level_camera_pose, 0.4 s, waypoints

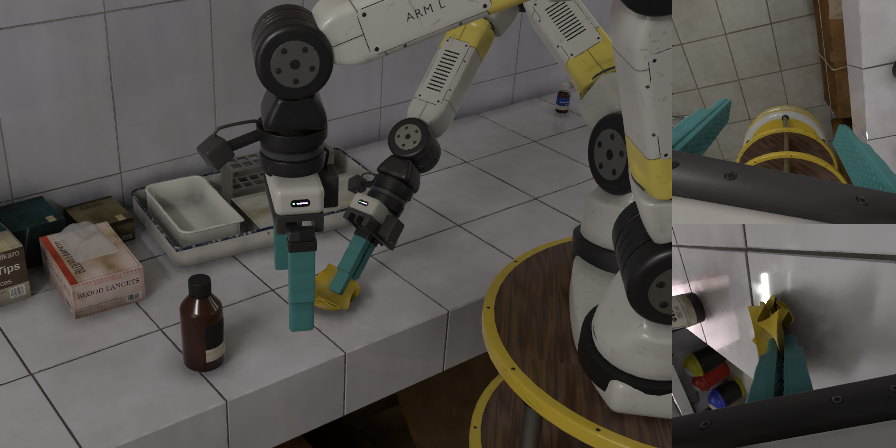R 22 817 1287, -45 70 -55, 45 71 54, 4. L -36 549 863, 0 100 0, -18 0 98, 110. Camera 841, 1 48 88, 100 -2 0
R505704572455570445545571554004 L491637466500600500482500598110

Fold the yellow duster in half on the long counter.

R505697571455571446545571555000
